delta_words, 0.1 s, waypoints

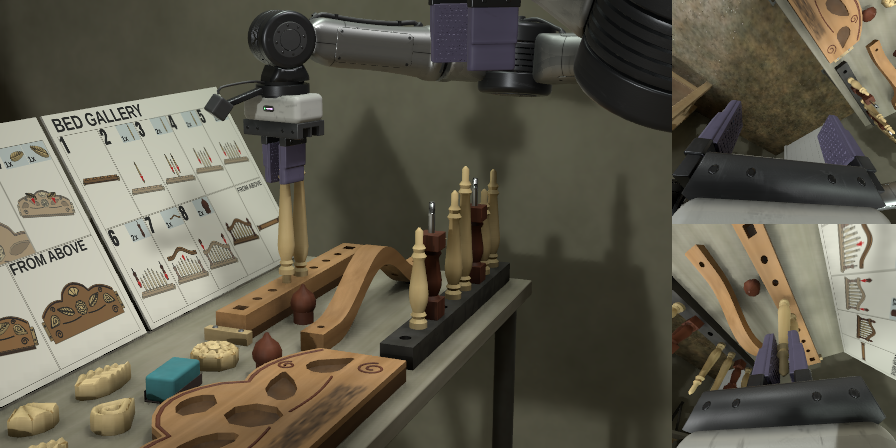R -69 236 1349, 1 100 0, -77 0 64, 14. L 115 55 909, 0 100 0, -19 0 98, 94. Base. Camera 419, 0 22 98, 100 1 0

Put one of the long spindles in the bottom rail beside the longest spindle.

R down 12 tipaway 0 close 14 L down 1 B500500500
